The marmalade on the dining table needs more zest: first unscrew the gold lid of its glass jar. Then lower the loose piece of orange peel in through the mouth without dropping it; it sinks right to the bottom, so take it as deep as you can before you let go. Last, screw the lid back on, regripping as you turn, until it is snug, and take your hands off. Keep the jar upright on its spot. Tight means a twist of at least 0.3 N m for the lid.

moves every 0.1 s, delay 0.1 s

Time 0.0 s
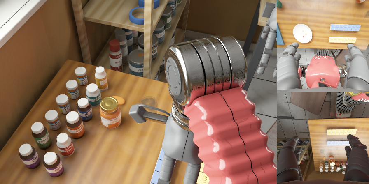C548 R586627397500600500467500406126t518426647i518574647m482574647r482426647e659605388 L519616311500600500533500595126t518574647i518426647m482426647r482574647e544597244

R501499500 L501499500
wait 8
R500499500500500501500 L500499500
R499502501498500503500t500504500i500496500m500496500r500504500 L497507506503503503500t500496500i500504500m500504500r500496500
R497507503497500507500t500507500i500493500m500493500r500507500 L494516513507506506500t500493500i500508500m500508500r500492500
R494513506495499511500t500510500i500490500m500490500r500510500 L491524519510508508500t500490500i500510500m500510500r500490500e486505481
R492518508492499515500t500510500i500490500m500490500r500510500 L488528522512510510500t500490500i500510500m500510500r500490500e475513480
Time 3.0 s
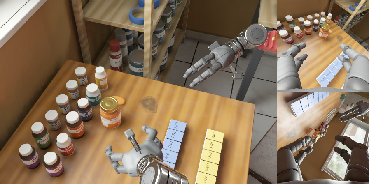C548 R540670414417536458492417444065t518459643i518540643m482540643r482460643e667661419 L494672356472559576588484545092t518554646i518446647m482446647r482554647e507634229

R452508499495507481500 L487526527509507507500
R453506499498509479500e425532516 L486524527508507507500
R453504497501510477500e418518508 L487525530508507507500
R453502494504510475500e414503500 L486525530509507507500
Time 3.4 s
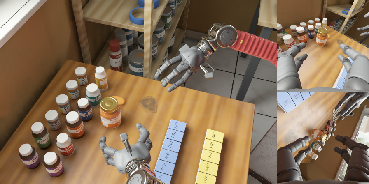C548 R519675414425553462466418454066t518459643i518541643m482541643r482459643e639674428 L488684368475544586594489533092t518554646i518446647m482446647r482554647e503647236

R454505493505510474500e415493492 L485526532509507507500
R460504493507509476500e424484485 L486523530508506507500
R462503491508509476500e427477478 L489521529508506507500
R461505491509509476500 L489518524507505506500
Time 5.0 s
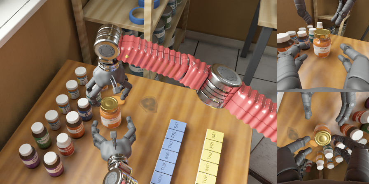C548 R476683407492600503407494464066t518459643i518541643m482541643r482459643e557652390 L479701390485523596599500515092t518554646i518446647m482446647r482554647e504672254

hold
hold
R502497499 L501497500
hold
R501497500 L501497500
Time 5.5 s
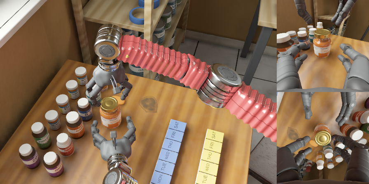C548 R477683407492600503407494464066t518459643i518541643m482541643r482459643e557652390 L479701390485523596599500515092t518554646i518446647m482446647r482554647e504672254

hold
hold
R501507499500500498500t500501500i500499500m500499500r500501500 L498505508t500497500i500501499m500501499r500499499
R500515499499500497500t500505499i500494499m500494499r500506499 L496511516501499500500t500496500i500501500m500501500r500499500
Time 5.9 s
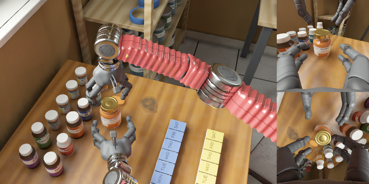C548 R476683407492600503407494464066t518459643i518541643m482541643r482459643e557652390 L479701391485523596599500515092t518554646i518446647m482446647r482554647e504672254

R499520500498500496500t500501499i500499499m500499499r500501499 L495512524t500491500i500509500m500509500r500491500
R499518500498500496500t500500499 L495509526t500499500i500502500m500502500r500498500
R500514499499500497500t500498499 L497503523t500497500i500508500m500508500r500492500
R501510500500500497500 L498503517t500504500i500498500m500498500r500502500
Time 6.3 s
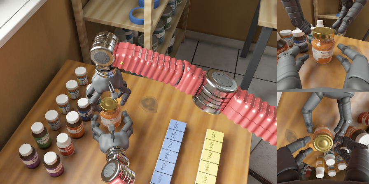C548 R476691407498600501407498464062t518461642i518539642m482539642r482461642e554654387 L477706401485522596599500516081t518548647i518451647m482451647r482549647e509673266

R500505500 L499501510
hold
hold
Rt500502498i500499498m500499498r500501498 Lt500497500i500501500m500501500r500499500
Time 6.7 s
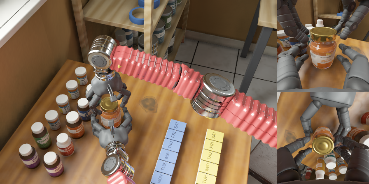C548 R476694407500600501407500464063t518460641i518540642m482540642r482460642e552655384 L476707405485522596599500516085t518551647i518450647m482450647r482550647e513673273

Rt500505493i500495493m500495493r500505493 Lt500493500i500505500m500505500r500495500
Rt500508490i500492489m500492489r500508489 Lt500490500i500509500m500509500r500491500
Rt500510492i500491491m500491491r500509491 Lt500490500i500511500m500511500r500489500
Ri500490495m500490495r500510495 Lt500493500i500511500m500511500r500489500
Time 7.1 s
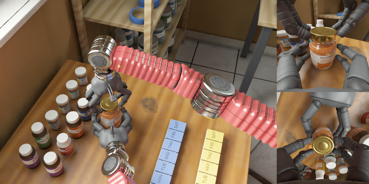C548 R476694407500600501407500464050t518467633i518533633m482533633r482467633e552655384 L476707405484522596599500516071t518543647i518455647m482455647r482545647e513673273

Rt500504501i500501500m500501500r500500501 Lt500501500i500512500m500511500r500489500
Rt500505505i500489497m500488497r500512497 Lt500494499i500510499m500509499r500491499
Rt500513501i500477490m500475489r500525489 Lt500479496i500529493m500528493r500471493
Rt500521495i500468483m500467482r500534481 Lt500465490i500546483m500545483r500453482
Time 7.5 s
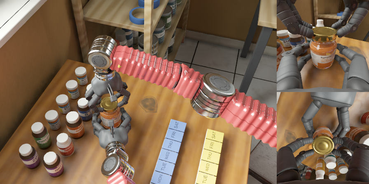C548 R476694407500600501407500464045t518470636i518530632m482531632r482469632e552655384 L476707404484522596599500516065t518541646i518460647m482460647r482540647e513673273

Rt500522493m500468483r500533482 Lt500462488i500550480m500549480r500449479
Rt500522492
Li500550480r500451480
Lt500464489
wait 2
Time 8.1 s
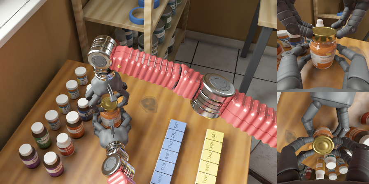C548 R476694407500600501407501464043t519471637i518530632m482531632r482469632e552655384 L476707405484522596599500516063t518539646i518461647m482462646r482538646e513673273

R501498500500492501500
R501498500500483501500
R501498500500473500500t499522491i500469484m500468484
R501498500500464500500 L501498499500501500500
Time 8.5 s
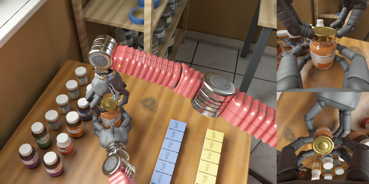C548 R476694407500600500413500450043t520471637i518530632m482531632r482469632e552655385 L476707405483522596599500517062t518539646i518461647m482462646r482538646e513673273

R501498499500455500500
R501498500500448501500
R501498499500444501500t499522490r500533483
R501498500500443500500
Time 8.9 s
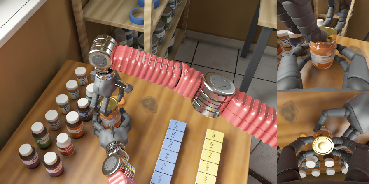C548 R476694407500600500464500407043t519471637i518530632m482531632r482469632e552655385 L476707404484522596599500516062t518539646i518461647m482462646r482538646e513673273

R501498500500444500500
R501498500500445500500t499523489
R502498500499445500500 L501498500
R501498499499445500500
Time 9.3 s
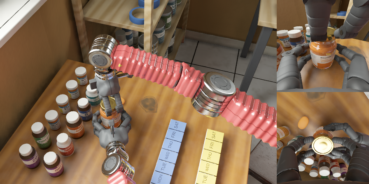C548 R476693407500600500544500410043t519471637i518530632m482531632r482469632e553655385 L476707404484522596599500516062t518539646i518461647m482462646r482538646e513672273

R501498499500444500500
R501498499500445500500
R502498500499446500500
R502498499499444500500t499523488i501469484m501468484r501533484
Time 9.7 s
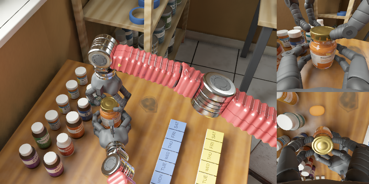C548 R476693408500600500596500471043t519471637i518530632m482531632r482469632e552654384 L476707404484522596599500516062t518539646i518461647m482462646r482538646e513672273

R502498500500445500500
R501498500500445500500
R501499500500444500500
R502499499500444500500
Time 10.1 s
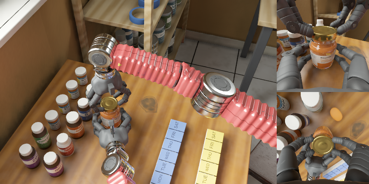C548 R476693408500600500586500550043t519471637i518530632m482531633r482469633e552654383 L476707404484522596599500516062t518539646i518461647m482462646r482538646e513672273

R502499500500444500500
R501499500500445499500
R501499500500445499500
R501499500500445500500
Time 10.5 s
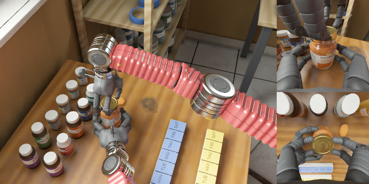C548 R476693407501600500521500598043t519471637i518530632m482531633r482469633e551653382 L476707405484522596599500516062t518539646i518461647m482462646r482538646e513672273

R501499500500446500500
R501498500500448500500
R501497499500458500500t499524487i501469485m501468485r501532485
R501496500500471500500
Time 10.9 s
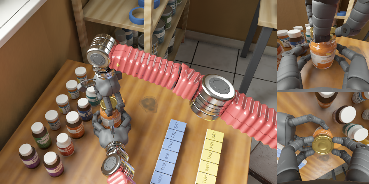C548 R476693407501600500447500585043t519471637i518530632m482531633r482469633e551653381 L476707405484522596599500516063t518539646i518461647m482462646r482538646e513672273

R501496500500486500500
hold
R502498500500499501500i501468485m501468484r501532485
Ri501468485m501468484r501532485
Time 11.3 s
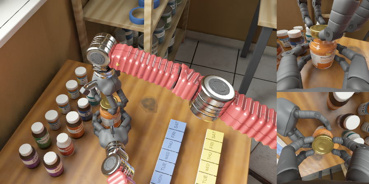C548 R476692407501600500432500573043t519471637i518531633m482531633r482469633e550652379 L476707405484522596599500516063t518539646i518461647m482462646r482538646e513672273

R502499500500500500500i501468485m501468484r501532485
Ri501468484m501468484r501532485
Ri501469485m501468484r501532485
R501497500i501468484m501467484r501532485
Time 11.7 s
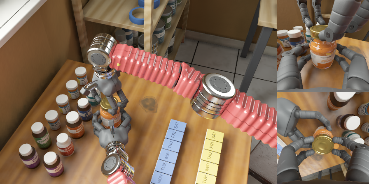C548 R476692407500600500432500573043t519472637i518530633m482531633r482469633e551653382 L476707405485522596599500516063t518539646i518461647m482462646r482538646e513672273

R504490501501500502500i501468484m501467484r501532485
R509484502502501504500i501469484m501467484r501532485
R520486506501505503500i501468485m501467484r501532485
R529492508500510501500i501469485m501467484r501532485
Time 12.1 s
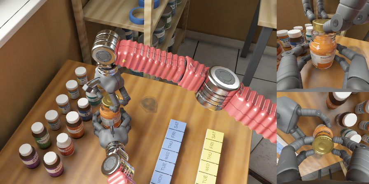C548 R478689408497600502433496574043t520472637i518530633m482531633r482469633e556652389 L476707404484522596599500516063t518539646i518461647m482462646r482538646e513672273

R539498512499513500500i501468485m501467484r501532485
R547502515498514500500i502468484m502467483r502532485e546508545
R551509516499514499500i502468484m502467483r502532485e551507542
R550514515499512499500i502468484m502467483r502532485e550507535
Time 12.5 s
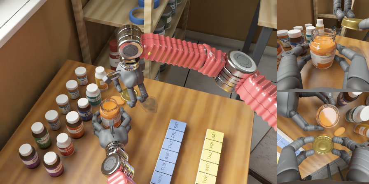C548 R495689414497600502448496585043t520471637i518530633m482531634r482469633e573655408 L476707405484522596599500516063t518539646i518461647m482462646r482538646e513672273

R550519515498511498500i502468484m502467483r502532485e550510530
R550519515498510498500i502469484m502467483r502532485
R548520515499510498500i502469484m502467483r502532485
R549520516499511499500i502469484m502467483r502532485
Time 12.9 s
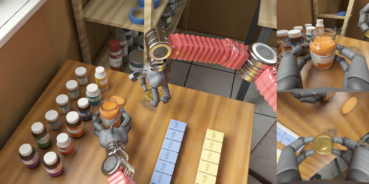C548 R516697420499600502462498593043t520472637i518530633m482531634r482469633e594659421 L476707405484522596599500516062t518539646i518461647m482462646r482538646e513672273

R548520515498511499500i502469484m502467483r502532485
R544521513498511499500i502469484m502467483r502532485
R531524509499508499500i502469484m502467483r502532485
R517526505500505499500i502469484m502467483r502532485
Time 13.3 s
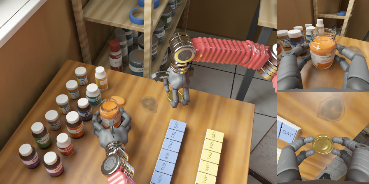C548 R535707426499600500478500597043t520472637i518530633m482531634r482469633e614665427 L476707405484522596599500516063t518539646i518461647m482462646r482538646e513672273

R507524502i502469484m502467483r502532485
R502516500t499519492i501474488m501473488r501526489
R501508500t499508497i501489497m501489497r501511497
R501501500t500500501i500500501m500500501r500500501
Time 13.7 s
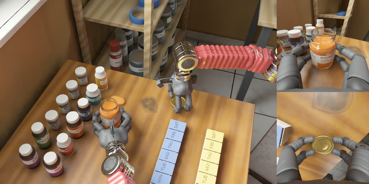C548 R538717427500600500480500598043t520471637i518530633m482531634r482469633e619669428 L476707405484522596599500516063t518539646i518461647m482462646r482538646e513672273

Rt500499501
Ri500501502m500501502r500499502
Rt500499501i500501503m500501503r500499503
Rt500497504i500502505m500502505r500498505
Rt500492507i500507510m500507510r500493510
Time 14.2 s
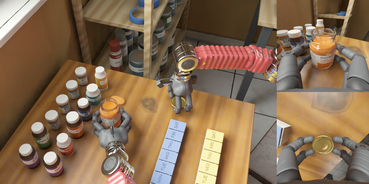C548 R538717427500600500480500598047t520469639i518533636m482534637r482467636e619669428 L476707405484522596599500516063t518539646i518461647m482462646r482538646e513672273

Rt500488508i500511511m500510510r500490511
Rt499487506i500508507m500507507r500492507
Rt499491502i500507504m500507504r500494504
Rt499493501i500501501m500501501r500499501
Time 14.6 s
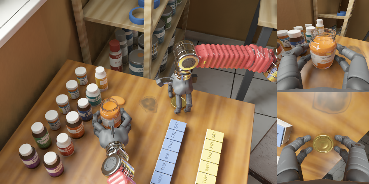C548 R538715427500600500480500598064t519460646i518540647m482540646r482460646e619669428 L476707404484522596599500516062t518539646i518461647m482462646r482538646e513672273

Rt500498501i500479496m500478496r500521496
Rt500517499i500460487m500459487r500540488
Rt500528495i500453481m500453481r500548482
Rt500495500i500515500m500518501r500488500
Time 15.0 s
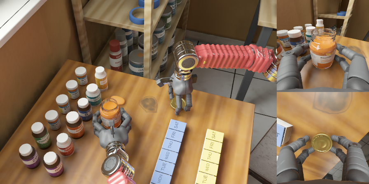C548 R538715426500600499480501598052t518459647i518526644m482523644r482467645e619669428 L476707404484522596599500516062t518539646i518461647m482462646r482538646e513672273

Rt500493500i500523503m500527503r500486501
R501503501t500492500i500526503m500531503r500485501
R501501500t500494500i500521501r500485501
R501500501t500499500i500516500m500515500
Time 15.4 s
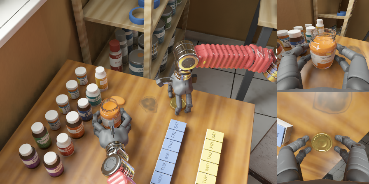C548 R538715427500600500480500598072t519455647i518543646m482545646r482455646e619669428 L476707404484522596599500516062t518539646i518461647m482462646r482538646e513672273

R501498500t500501500i500511500
R501496499t500502500i500502500m500502500
R501494499i500492500m500493500r500501500
Ri500489500m500490500r500505500
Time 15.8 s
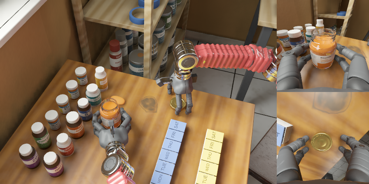C548 R538714427501600500480500598083t519456647i518555646m482554646r482449646e619669428 L476707404485522596599500516063t518539646i518461647m482462646r482538646e513672273

R500497500i500491500m500491500r500506500
Rr500505500
hold
Ri500499500
R500493500
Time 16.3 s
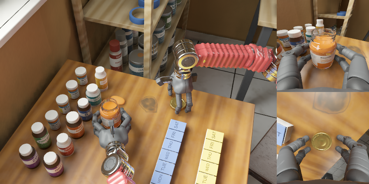C548 R538714427501600500480500598073t519456647i518545646m482545646r482455646e619668428 L476707404485522596599500516063t518539646i518461647m482462646r482538646e513672273

R497482500
R491476501499500505500t500503497i500496496m500496496r500504496
R483480502496498515500t500505494i500494493m500494493r500506493e509496501
R476486504493497524500t500505493m500495493e519500502
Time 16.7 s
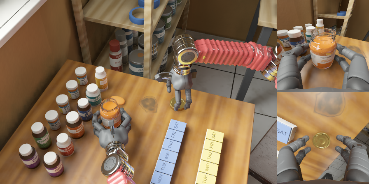C548 R536708427498600500480500598071t519457646i518543646m482543646r482457646e617667428 L476707404485522596599500516062t518539646i518461647m482462646r482538646e513672273

R470489504493496528500t500505493i500496493m500496493r500504493
R466491505493496530500t500504497i500497500m500497500r500502500
R465492504492495530500t500510500i500485498m500486498r500514498
R464494504492495529500t500499500i500499498m500499498r500501498
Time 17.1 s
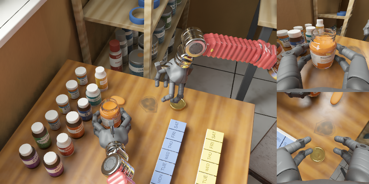C548 R522703429461591489475501597057t519464638i518537638m482537638r482463638e625668429 L476707404485522596599500516062t518539646i518461647m482462646r482538646e512672273

R460497504492496529500t500501500i500497499m500497499r500503499
R457502503491496528500t500506498i500490495m500490495r500511495
R454506502491496526500t500498498i500504499m500504499r500496499
R456508503492497523500
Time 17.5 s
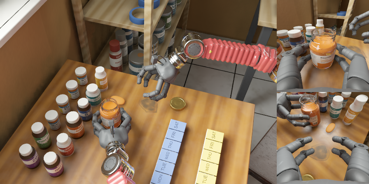C548 R504702430429566475467501595046t519468638i518530637m482530636r482470637e625673429 L476707404485522596599500516062t518539646i518461647m482462646r482538646e512672273

R460508502493498520500t500494499
R467507502494499517500
R474506501495499514500i500502500
R483504500497499510500
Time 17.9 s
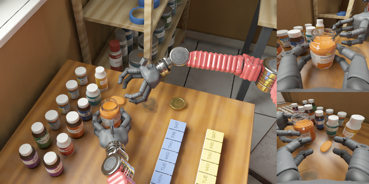C548 R486705431415540466463500593055t519464636i518535636m482535636r482465636e615682427 L476707404485522596599500516062t518539646i518461647m482462646r482538646e512672273

R493501500
hold
hold
hold
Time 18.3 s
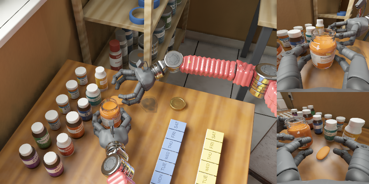C548 R481706431412532464462500593056t519464636i518536636m482536636r482464636e611686426 L476707404485522596599500516062t518539646i518461647m482462646r482538646e512672273

R497500499499502501500t500503496i500497496m500497496r500503496
R494500498499503501500t500507495i500494495m500493495r500506495
R493500498500504501500t500510495i500491495m500491495r500509495
R493500499500504502500t500509498i500490498m500490498r500510498
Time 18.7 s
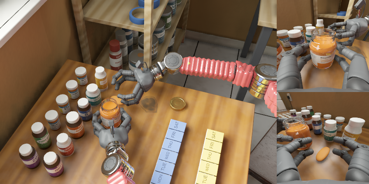C548 R480706431411531466465500594049t518467633i518533633m482532633r482467633e611687426 L476707404485522596599500516062t518539646i518461647m482462646r482538646e512672273

R493500499499504502500i500494499m500495499r500506499
R493500499499504501500t500503500i500495500m500495500r500505500
R493500498500504501500t500504500i500499500m500499500r500501500e497498498
R492500498500504502500t500507498i500495498m500495498r500505498e495498498
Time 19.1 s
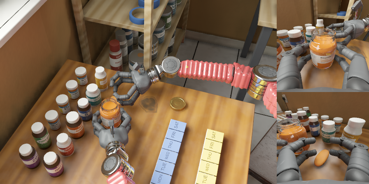C548 R476707431409529471470500595032t519476631i518524631m482524630r482476631e610688426 L476707404485522596599500516062t518539646i518461647m482462646r482538646e512672273

R493500498500504502500t500499500i500499500m500499500r500501500
R493502499500504501500t500499500i500498500m500498500r500502500
R493500499499504501500t500502498i500492497m500492497r500508497
R494502499499504501500t500500501i500499500m500500501r500501500
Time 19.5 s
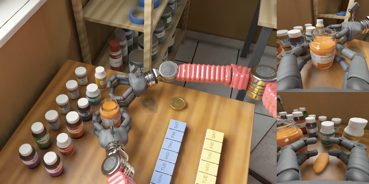C548 R473708430406527477476500597027t518478630i518522630m482522630r482478630e608687425 L476707404485522596599500516062t518539646i518461647m482462646r482538646e513672273

R496505499t500502499i500496499m500496499r500504499
R498507499t500499501i500504502m500504502r500496502
R500507500
R501506500t500499501m500503501
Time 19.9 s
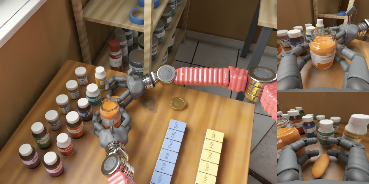C548 R471710430405526480479501598022t518480630i518518629m482518629r482482629e606689425 L476707404485522596599500516062t518539646i518461647m482462646r482538646e513672273

R501503500
hold
hold
hold
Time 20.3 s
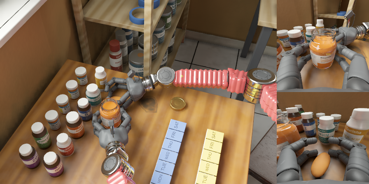C548 R470713430405526480479501598026t518479631i518521630m482521630r482479631e606690424 L476707404485522596599500516062t518539646i518461647m482462646r482538646e513672273

hold
R505498501
R510498501501500499500
R517498502501500498500
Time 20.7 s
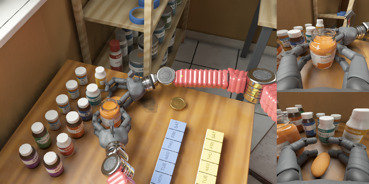C548 R471713430405526480479501598026t518479631i518521630m482521630r482479631e607690424 L476707404485522596599500516062t518539646i518461647m482462646r482538646e513672273

R522498503501500497500
R527498505501500497500
R530498505501500497500 Li500550479m500548481
R531499505501500496500
